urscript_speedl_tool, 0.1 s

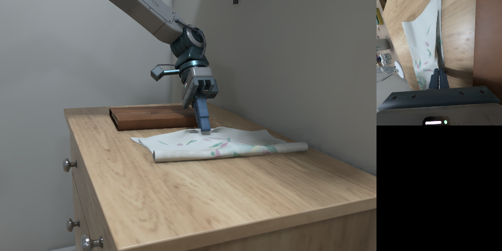R 42 206 749, 19 77 -61, -20 64 74, 2. Camera 1027, 1 26 96, 100 -4 0

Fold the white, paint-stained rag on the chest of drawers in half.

speedl(in_tool([0.009, 0.022, -0.017, 0.00, 0.00, 0.00]), a=5)
rq_move(255)
